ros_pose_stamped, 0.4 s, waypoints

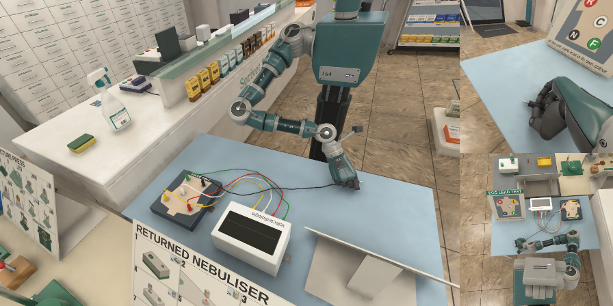R 311 169 -5, -21 38 -90, 87 49 1, 0, tips 18 37 105, 19 58 106, 6 45 63, -10 42 56, -22 42 51. Base. Camera 965 116 669, -61 -45 -66, -51 85 -12
pose: {position: {x: 0.3106, y: 0.1692, z: -0.0047}, orientation: {x: -0.490, y: -0.842, z: -0.116, w: 0.193}}
gripper: {position: 0.0000}
thumb: {thumb_x: 0.0180, thumb_y: 0.0368, thumb_z: 0.1047}
index: {index_x: 0.0185, index_y: 0.0582, index_z: 0.1063}
middle: {middle_x: 0.0065, middle_y: 0.0447, middle_z: 0.0629}
ring: {ring_x: -0.0103, ring_y: 0.0416, ring_z: 0.0564}
little: {little_x: -0.0218, little_y: 0.0418, little_z: 0.0511}
base: {forward: 0.0000, left: 0.0000, turn_left: 0.000}

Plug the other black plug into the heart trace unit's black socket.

pose: {position: {x: 0.3103, y: 0.1689, z: 0.0008}, orientation: {x: -0.490, y: -0.842, z: -0.115, w: 0.193}}
thumb: {thumb_x: 0.0190, thumb_y: 0.0499, thumb_z: 0.0978}
index: {index_x: 0.0205, index_y: 0.0453, index_z: 0.0993}
middle: {middle_x: 0.0065, middle_y: 0.0446, middle_z: 0.0632}
ring: {ring_x: -0.0100, ring_y: 0.0430, ring_z: 0.0558}
little: {little_x: -0.0213, little_y: 0.0413, little_z: 0.0512}
base: {forward: -0.0001, left: 0.0000, turn_left: 0.000}
